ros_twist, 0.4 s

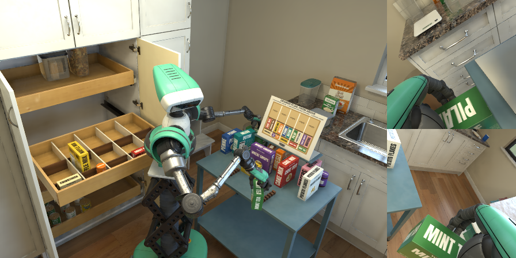R 462 -203 1123, 0 -1 -100, 100 0 0, 43, tips 15 18 124, 23 76 125, 6 76 125, -10 43 56, -22 42 51. L 505 694 935, 11 -7 -99, -62 -78 -1, 46, tips 15 -14 125, 24 -76 125, 6 -76 125, -10 -40 59, -21 -40 53. Base. Camera 270 -1449 2153, -10 86 -50, 99 14 4

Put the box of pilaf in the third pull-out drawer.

right_twist: {linear: {x: 0.000, y: 0.000, z: 0.000}, angular: {x: 0.00, y: 0.00, z: 0.00}}
right_gripper: {position: 0.028}
right_thumb: {thumb_x: 0.000, thumb_y: 0.000, thumb_z: 0.000}
right_index: {index_x: 0.000, index_y: 0.000, index_z: 0.000}
right_middle: {middle_x: 0.000, middle_y: 0.000, middle_z: 0.000}
right_ring: {ring_x: 0.000, ring_y: 0.000, ring_z: 0.000}
right_little: {little_x: 0.000, little_y: 0.000, little_z: 0.000}
left_twist: {linear: {x: -0.020, y: 0.018, z: 0.005}, angular: {x: 0.00, y: 0.00, z: 0.00}}
left_gripper: {position: 0.032}
left_thumb: {thumb_x: 0.000, thumb_y: 0.000, thumb_z: 0.000}
left_index: {index_x: 0.000, index_y: 0.000, index_z: 0.000}
left_middle: {middle_x: 0.000, middle_y: 0.000, middle_z: 0.000}
left_ring: {ring_x: 0.000, ring_y: -0.004, ring_z: -0.007}
left_little: {little_x: -0.001, little_y: -0.003, little_z: -0.003}
cmd_vel: {linear: {x: 0.000, y: 0.000}, angular: {z: 0.000}}
